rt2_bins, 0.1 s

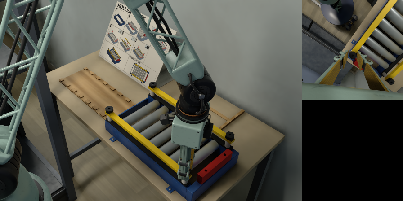R 492 -284 138, 0 0 -100, 88 47 0, 38. Camera -42 -694 990, 52 55 -65, 73 -68 0

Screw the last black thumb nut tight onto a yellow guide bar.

0 128 128 127 129 129 135 217
